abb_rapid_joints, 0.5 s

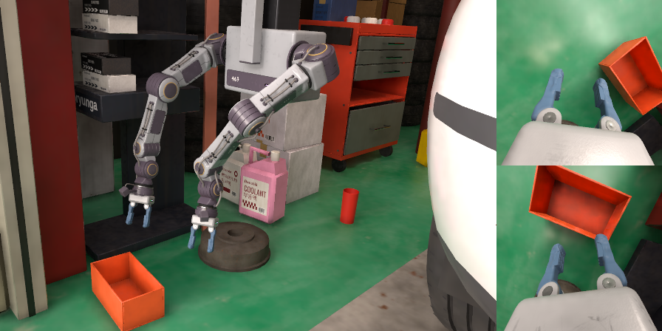R joints 69 0 -4 61 -14 11 -28, 397 -188 259, 32 19 -93, 50 -87 0, 46. L joints 58 -15 33 52 45 21 25, 332 68 259, 33 19 -93, 50 -87 0, 46. Torso joints 137. Base. Camera 1076 986 923, -67 -67 -32, -72 69 6
T_ROB_R: MoveAbsJ [69.0,-0.3,-4.2,60.9,-14.1,11.2,-27.8], vmax, fine, tool0;
T_ROB_R: g_MoveTo 46.0;
T_ROB_L: MoveAbsJ [58.3,-15.4,33.2,52.4,44.9,21.0,25.5], vmax, fine, tool0;
T_ROB_L: g_MoveTo 46.0;
Set_torso [136.7];
Set_base [0.0,0.0,0.0];

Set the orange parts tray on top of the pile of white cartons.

T_ROB_R: MoveAbsJ [68.6,-0.3,-4.1,60.3,-14.0,11.0,-27.8], vmax, fine, tool0;
T_ROB_L: MoveAbsJ [58.0,-15.5,33.2,52.0,44.8,21.0,25.3], vmax, fine, tool0;
Set_torso [84.8];
